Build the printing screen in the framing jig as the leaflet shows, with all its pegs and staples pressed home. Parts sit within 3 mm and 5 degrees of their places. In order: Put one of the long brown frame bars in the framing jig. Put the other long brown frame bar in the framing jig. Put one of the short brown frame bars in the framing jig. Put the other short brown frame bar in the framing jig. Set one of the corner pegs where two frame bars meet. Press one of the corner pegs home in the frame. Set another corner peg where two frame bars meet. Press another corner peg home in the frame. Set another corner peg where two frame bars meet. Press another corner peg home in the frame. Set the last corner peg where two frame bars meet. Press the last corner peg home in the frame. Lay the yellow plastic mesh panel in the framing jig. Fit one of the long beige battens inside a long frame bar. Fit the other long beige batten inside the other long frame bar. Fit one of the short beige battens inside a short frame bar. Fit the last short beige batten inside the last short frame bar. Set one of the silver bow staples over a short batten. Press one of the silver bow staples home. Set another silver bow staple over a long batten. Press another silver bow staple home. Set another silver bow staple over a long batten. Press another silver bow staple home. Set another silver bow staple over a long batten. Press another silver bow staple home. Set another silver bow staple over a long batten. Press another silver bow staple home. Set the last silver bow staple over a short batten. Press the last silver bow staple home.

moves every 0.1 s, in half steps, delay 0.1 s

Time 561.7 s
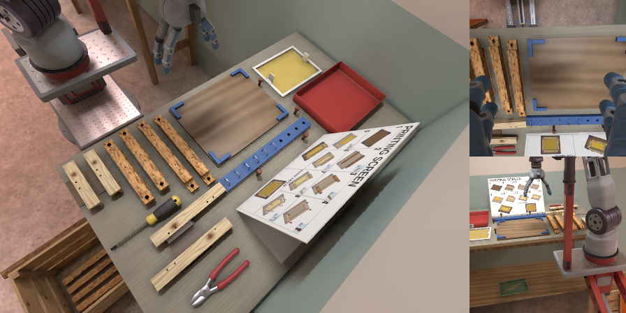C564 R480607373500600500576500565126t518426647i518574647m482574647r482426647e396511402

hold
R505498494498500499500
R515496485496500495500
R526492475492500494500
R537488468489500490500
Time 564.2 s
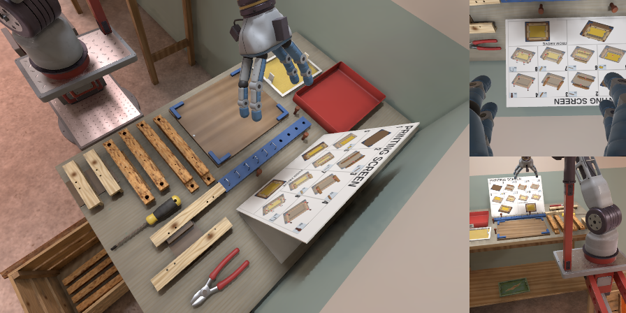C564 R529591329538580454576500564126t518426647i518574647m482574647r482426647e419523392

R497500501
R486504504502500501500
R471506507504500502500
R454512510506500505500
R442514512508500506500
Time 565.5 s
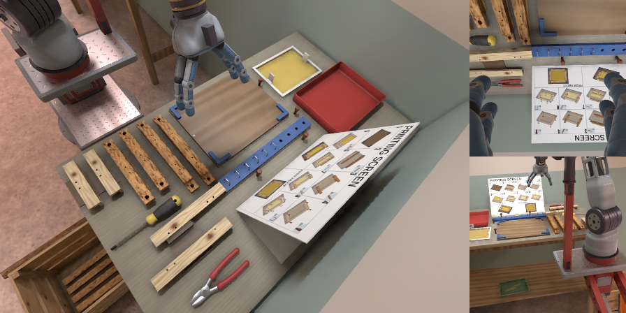C564 R493602338526591469576500565126t518426647i518574647m482574647r482426647e396512398

R419522521512500511500
R419524521512500511500
R420524519512500511500
R421524517512500511500
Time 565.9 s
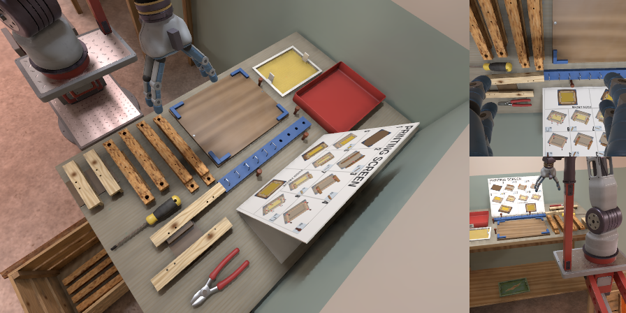C564 R475607343520595477576500565126t518426647i518574647m482574647r482426647e387509401

R421524517512500511500
R418524518512502511500
R418524518512502511500
R418524518512500511500
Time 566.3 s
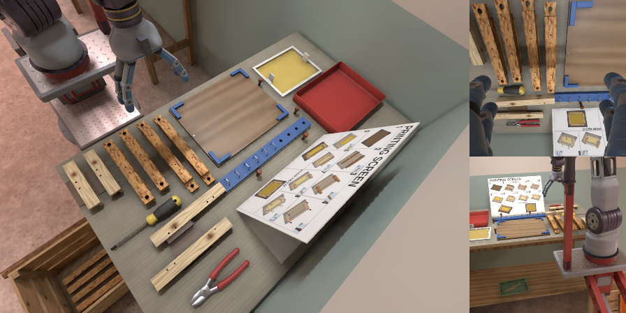C564 R458612347513598485577500564126t518426647i518574647m482574647r482426647e379508404

R421522517512500511500
R426518516511500510500
R436516514509500509500
R443516513509500509500
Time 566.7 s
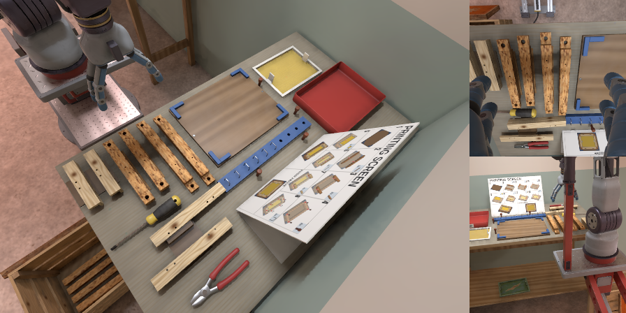C564 R442617351506600493576500564126t518426647i518574647m482574647r482426647e374507407

R452516513507500508500
R460514511506500505500
R468510510506500505500
R474506507
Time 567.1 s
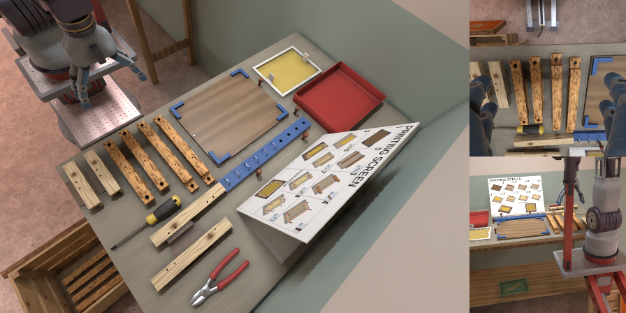C564 R432620353502600498576500565126t518426647i518574647m482574647r482426647e372507408

R485504503
R495502502502500501500
R500500500
hold
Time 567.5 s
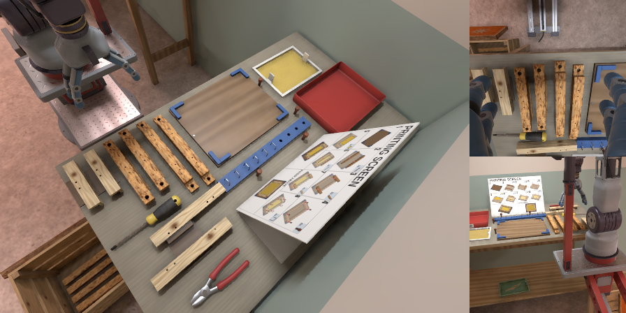C564 R429621354500600500576500564126t518426647i518574647m482574647r482426647e371507408

B501500500
B510500500
B525500500
B540500500
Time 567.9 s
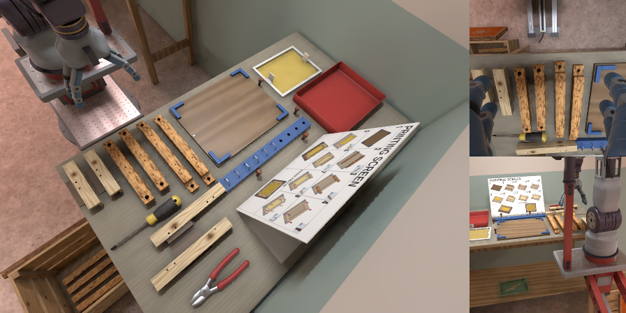C564 R431620352500600500576500564126t518426647i518574647m482574647r482426647e374507405

B547500500
B545500500
B533500500
B516500500
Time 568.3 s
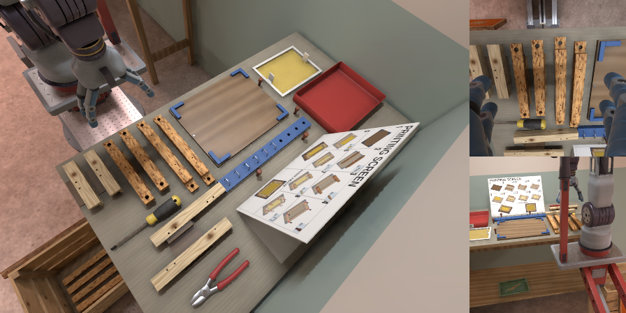C564 R443621338500600500576500564126t518426647i518574647m482574647r482426647e385507391

hold
hold
hold
hold
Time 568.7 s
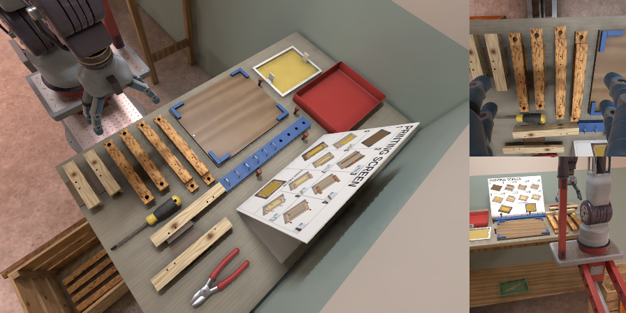C564 R444620337500600500576500564126t518426647i518574647m482574647r482426647e386507391

hold
R511512501t500501500i500499500m500499500r500501500
R522526500t500505500i500495500m500495500r500505500
R534536500t500508500i500492500m500492500r500508500
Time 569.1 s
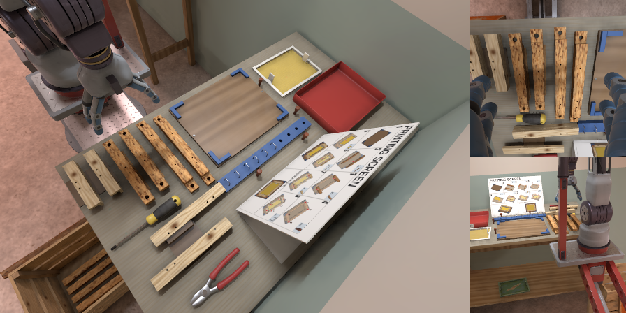C564 R445622337500600500577500564126t518427647i518573647m482573647r482427647e388507389

R536540501t500510500i500491500m500491500r500509500
R538542502t500510500i500490500m500490500r500510500
R538542502t500508500i500490500m500490500r500510500
R538542500t500506500i500490500m500490500r500510500
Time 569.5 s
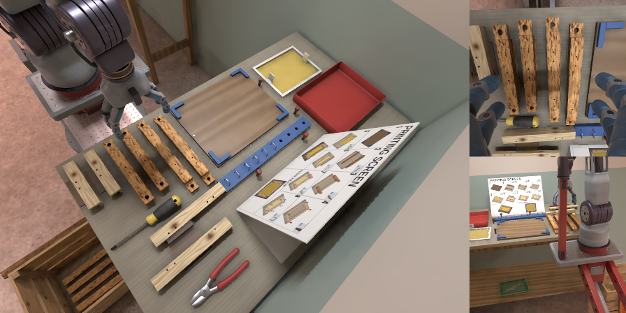C564 R453630337500600500576500564104t518440647i518560647m482560647r482440647e397509382

R538544500t500505500i500489500m500489500r500511500
R540544501t500506500i500489500m500489500r500511500
R540542501t500507500i500489500m500489500r500511500
R538542500t500507500i500489500m500489500r500511500
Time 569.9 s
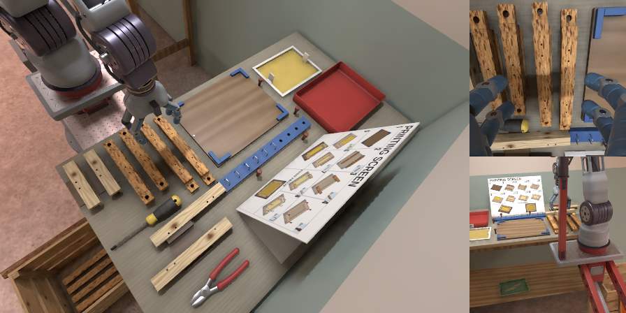C564 R461640337500600500576500564083t518448647i518547647m482547647r482453647e408512376

R538540502t500508500i500489500m500489500r500511500
R536536501t500508500i500489500m500489500r500511500
R531532501t500509500i500489500m500489500r500511500
R525528500t500509500i500495500m500495500r500505500
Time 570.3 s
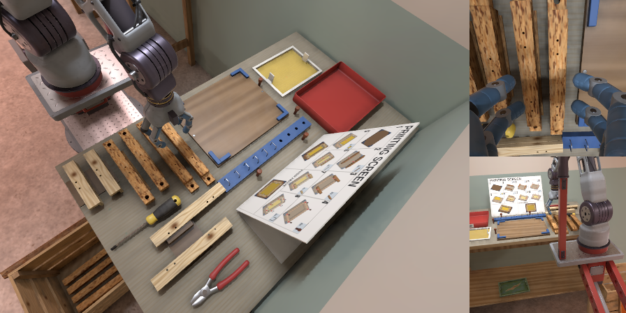C564 R469648337500600500576500564060t518458647i518534647m482534647r482466647e417516372

R520522501t500509500i500496500m500496500r500504500
R511512501
R503504499t500506499
Ri500495499m500495499r500505499
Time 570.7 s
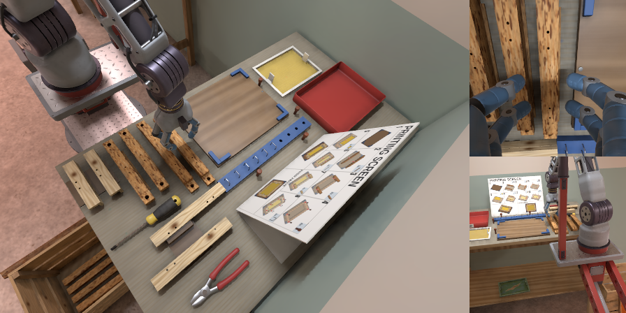C564 R473652337500600500576500564045t518468647i518529647m482529647r482471647e420517370

Rt500508498i500488497m500488497r500512497
Rt500502501i500500499m500500499r500500499
Rt500500501i500504501m500504501r500496501
R500502500
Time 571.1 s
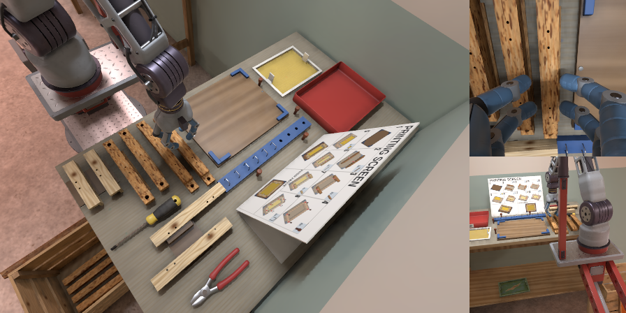C564 R472652337500600500576500564034t518473646i518523646m482523646r482477646e420517370

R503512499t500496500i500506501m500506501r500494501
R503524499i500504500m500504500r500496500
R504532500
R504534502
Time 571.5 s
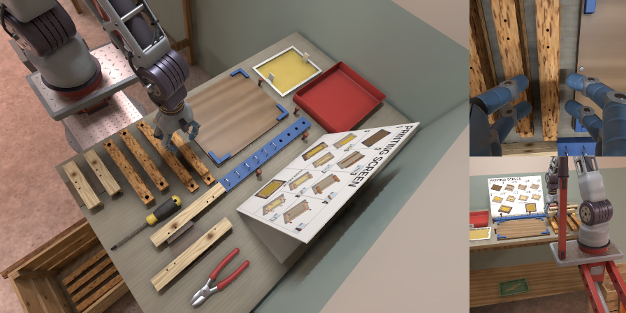C564 R473655337500600500576500564045t518469647i518530647m482530647r482470647e423519368

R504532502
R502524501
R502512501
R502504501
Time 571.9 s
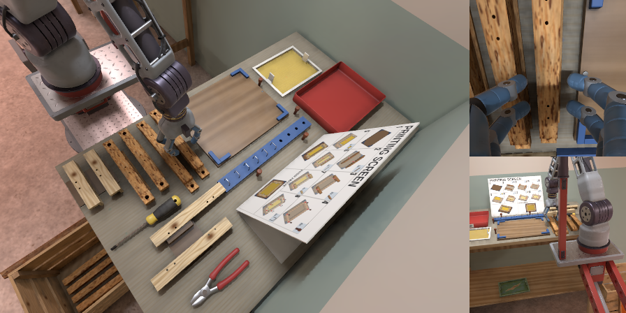C564 R473661337500600500576500564046t518469647i518531647m482531647r482469647e427521366

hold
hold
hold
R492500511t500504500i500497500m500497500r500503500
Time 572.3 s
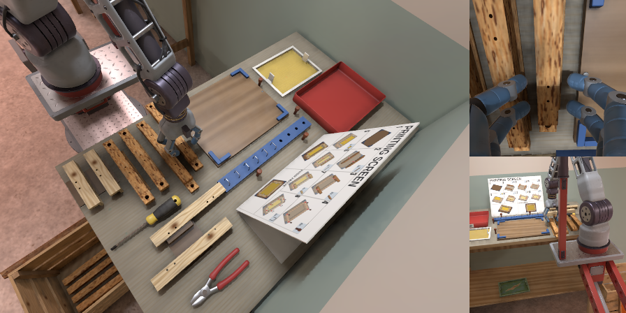C564 R474661337500600500576500564046t518469647i518531647m482531647r482469647e427521366

R483500525t500507499i500490498m500490498r500510498
R476500533500502500500t500501500i500499500m500499500r500501500
R473502533t500499500i500500501m500500501r500500501
R473502533500502500500t500499501i500502501m500502501r500498501
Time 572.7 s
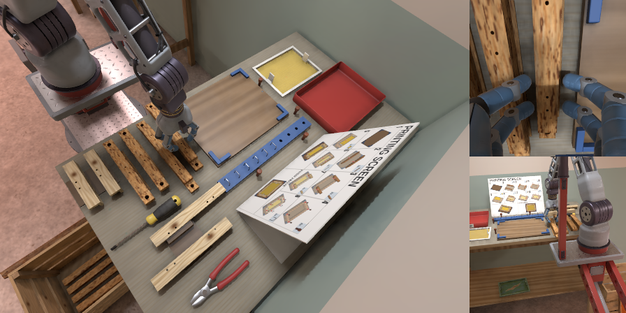C564 R470661342500600500577500564037t518473646i518526646m482526646r482474646e425519369

R477500531500502500500
R482500526t500501500
R485502519500502500500
R490502511
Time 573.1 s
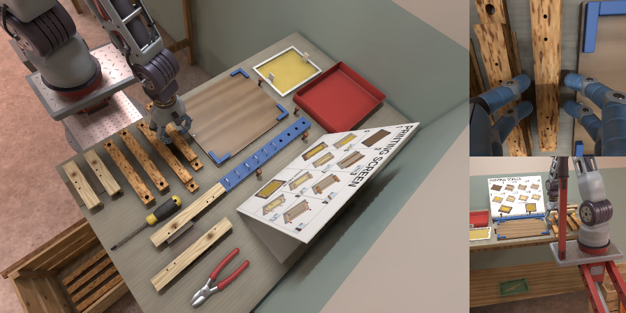C564 R465661348500600500578500563038t518473647i518527647m482527647r482473647e422518372

hold
hold
hold
R500508500
R500518500
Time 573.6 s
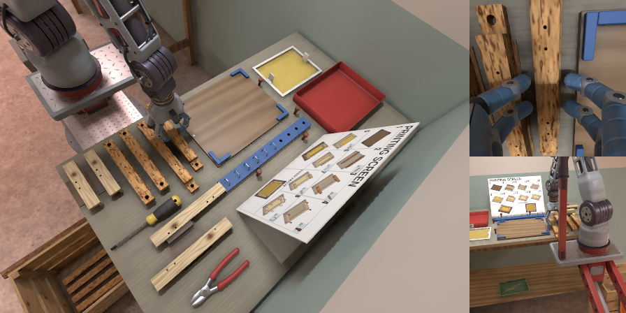C564 R465662349500600500578500563038t518473647i518527647m482527647r482473647e423518372

R498522499
R497518501
R497512501
hold
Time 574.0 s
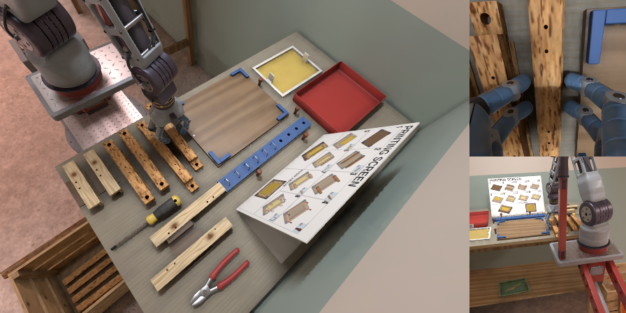C564 R464666349500600500578500563038t518473647i518527647m482527647r482474647e426519371

hold
Rr500498500
Rt500502500i500498500m500498500r500501500
Rt500505500i500494500m500494500r500504500
Rt500505500r500504500
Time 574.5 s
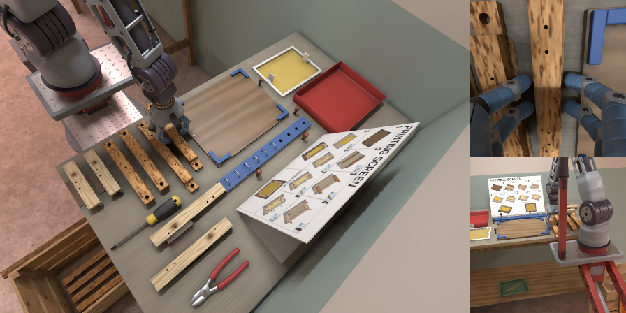C564 R464666349500600500578500563034t518475647i518525647m482525647r482476646e426519371

Rt500505500i500494500m500494500r500505500
Rt500505500i500494500m500494500r500505500
Rt500501500i500498499m500498499r500501500
Rt500514495i500480492m500480492r500519493
Rt500526488i500464481m500464481r500535482
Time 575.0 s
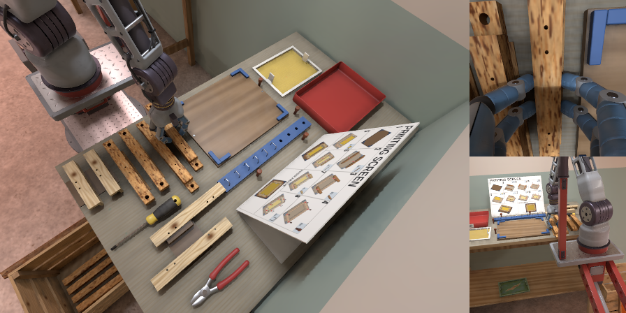C564 R464666349500600500578500563027t518479647i518522647m482522647r482479647e426519371

Rt500530484i500459476m500459476r500541476
Rt500529485i500460478m500460478r500539478
Rt500528486m500461478
Rt500528486i500459477m500460477r500539478
